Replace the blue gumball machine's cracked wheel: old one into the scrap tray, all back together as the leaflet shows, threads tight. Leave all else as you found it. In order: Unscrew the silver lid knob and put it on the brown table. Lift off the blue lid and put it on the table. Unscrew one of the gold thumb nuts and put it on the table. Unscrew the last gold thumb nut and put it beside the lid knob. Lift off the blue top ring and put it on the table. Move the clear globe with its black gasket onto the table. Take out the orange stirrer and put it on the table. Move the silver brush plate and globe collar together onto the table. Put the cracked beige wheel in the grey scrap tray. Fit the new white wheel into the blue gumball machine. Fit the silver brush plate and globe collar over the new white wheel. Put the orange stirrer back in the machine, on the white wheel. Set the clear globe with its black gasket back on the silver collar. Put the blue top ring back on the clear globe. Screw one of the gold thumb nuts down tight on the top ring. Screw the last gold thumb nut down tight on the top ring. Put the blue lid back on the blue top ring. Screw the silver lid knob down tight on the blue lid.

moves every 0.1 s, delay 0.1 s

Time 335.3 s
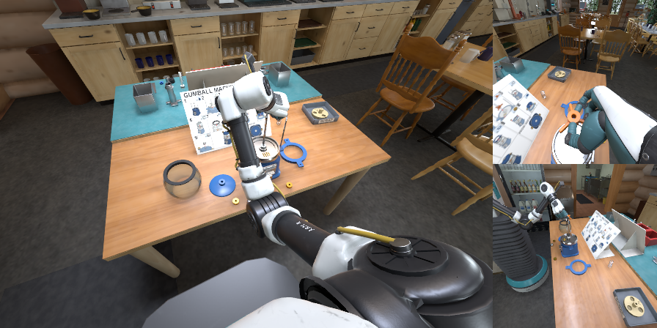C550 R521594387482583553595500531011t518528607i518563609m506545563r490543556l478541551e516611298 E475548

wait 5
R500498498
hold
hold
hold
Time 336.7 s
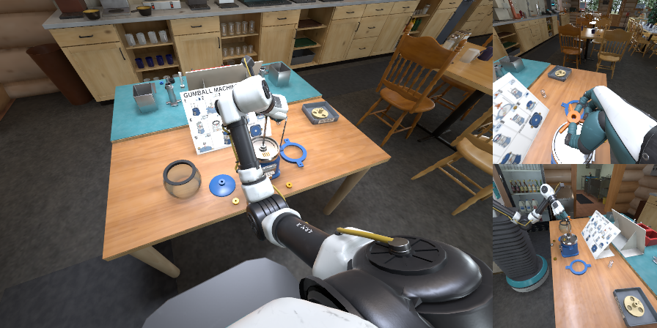C550 R521597387482583553595500531011t517527607i518562609m506545564r490543557l478541552e517613297 E475548

R500506499
R499503499
hold
hold
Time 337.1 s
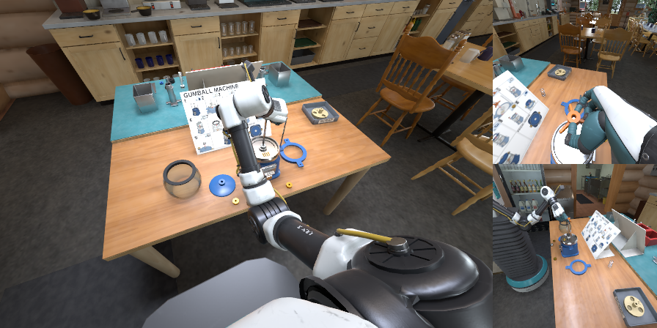C550 R521600387482583553595500531011t517527607i518562609m506545564r490543557l478541552e518614296 E475548

hold
R500507498
R500517498
R501530498
R500535499500499501500
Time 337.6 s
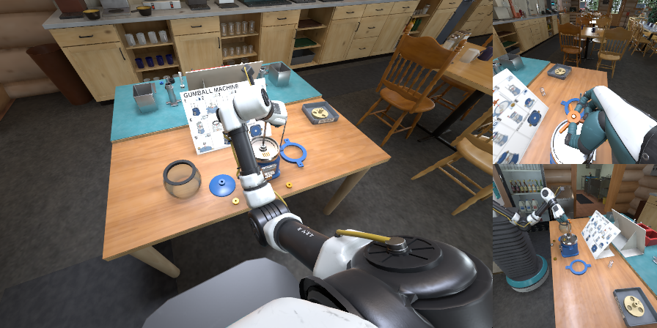C550 R521603387482583553595500531011t517527607i518562609m506545564r490543557l478541552e518615294 E475548

R500540499
R500540499i501496497
R499541499
R499540499
